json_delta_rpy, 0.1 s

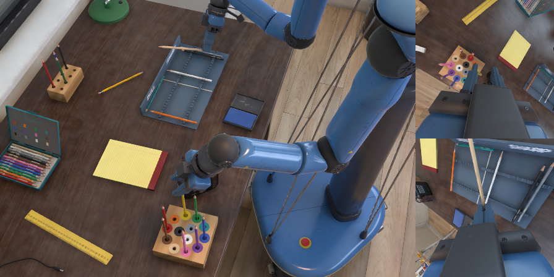R 372 -399 127, 36 41 -84, 2 -90 -43, 5. L 554 201 237, 51 -17 -84, -4 -98 17, 32. Base. Camera 564 850 1357, -8 -57 -82, -98 18 -2

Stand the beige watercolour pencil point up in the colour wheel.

{"right": {"position": {"x": 12.2, "y": 22.8, "z": 2.7}, "rotation": {"roll": 0.0, "pitch": -3.2, "yaw": 5.4}, "grip": 0.00}, "left": {"position": {"x": 1.5, "y": -24.8, "z": 3.8}, "rotation": {"roll": -3.7, "pitch": 0.4, "yaw": -2.8}}}
